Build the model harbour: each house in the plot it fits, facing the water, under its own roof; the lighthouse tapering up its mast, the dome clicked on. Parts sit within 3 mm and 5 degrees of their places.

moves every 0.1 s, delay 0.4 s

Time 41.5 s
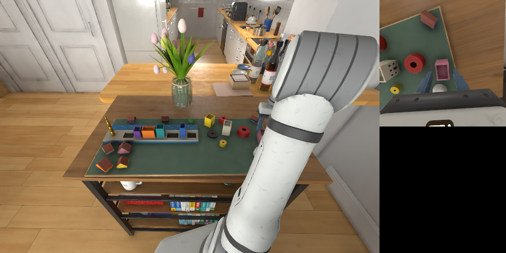C541 R588619377501600499598499481050e549520304 E485542

R500503500
R500502499
hold
hold
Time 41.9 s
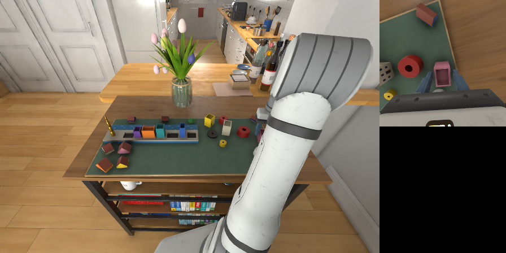C541 R587625377501600499598499481050e550521306 E485542

hold
hold
R500491500500500500490
R498482500500499500500
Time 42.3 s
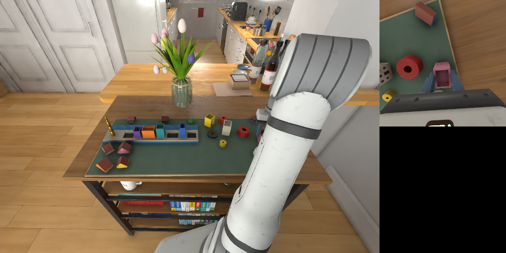C541 R587627377501600499598499481035e550521306 E485542

R487474500501494500500
R473473500500487500500
R456475501500479500500
R444479502500473500500
R438482502500470501500
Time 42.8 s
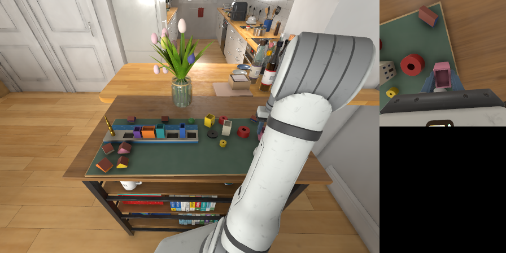C541 R587623377501600499598499482035e549520305 E485542

R437485501499469501500
R437488501499468501500
R436489502500468501500
R436490502500469501500
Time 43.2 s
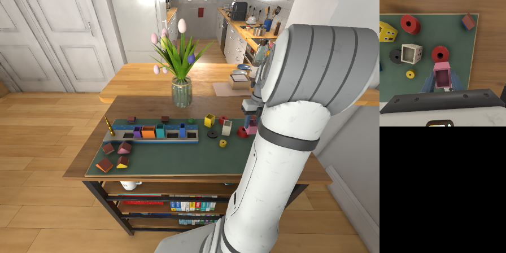C541 R567612378501600500599499515035e541516297 E485542

R436491502500469500500
R435492502500468501500
R435493501500468501500
R435495501500468501500
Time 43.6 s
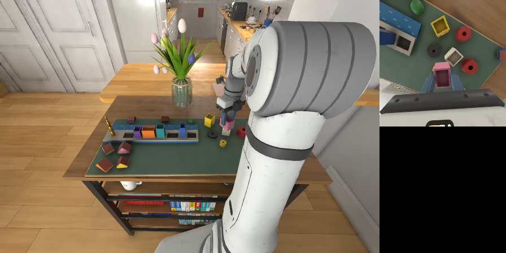C541 R540607378501600500581499558035e534515292 E485542

R436497502500469501500
R439499502500471501500
R445502502500473501500
R459508501500480501500
